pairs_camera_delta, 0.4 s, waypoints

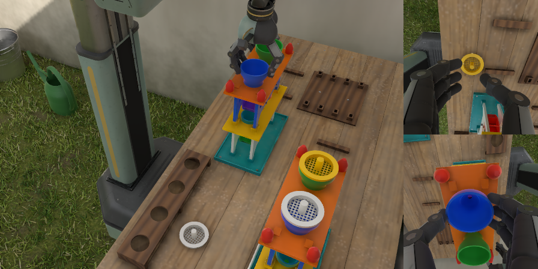R 134 -172 1022, 1 69 72, -90 -31 31, 67, tips 0 -44 145, 23 34 146, 0 41 147, -23 33 147. L 204 -308 1392, 0 68 73, 90 32 -31, 29, tips 0 24 145, 23 -22 147, 0 -22 147, -23 -22 146. Base. Camera 943, -1 -69 -72

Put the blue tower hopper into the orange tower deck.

R: position x=+0 y=+1 z=+2 rotation rx=+0.1 ry=+0.0 rz=+0.0 grip=-15 thumb thumb_x=+0 thumb_y=+35 thumb_z=-9 index index_x=+0 index_y=-21 index_z=-5 middle middle_x=+0 middle_y=-20 middle_z=-3 ring ring_x=+0 ring_y=-21 ring_z=-5 | L: position x=+0 y=+0 z=+0 rotation rx=+0.0 ry=+0.0 rz=+0.0 grip=-1 thumb thumb_x=+0 thumb_y=+0 thumb_z=+0 index index_x=+0 index_y=+0 index_z=+0 middle middle_x=+0 middle_y=+0 middle_z=+0 ring ring_x=+0 ring_y=+0 ring_z=+0 | base forward=+0 left=+0 turn_left=+0.0
